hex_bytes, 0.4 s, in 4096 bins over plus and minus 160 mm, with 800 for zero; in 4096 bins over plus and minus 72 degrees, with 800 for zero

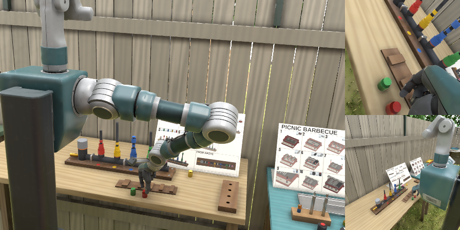R -76 704 1233, 0 100 0, -43 0 90, 20, tips 15 23 124, 15 71 125, 6 43 74, -10 40 66, -21 39 60. Base. Camera 745, 2 30 95, 100 -5 0

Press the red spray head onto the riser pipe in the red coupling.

7FA7F78EA800800800CB4800800800800800800800800800800800800800800800800800800
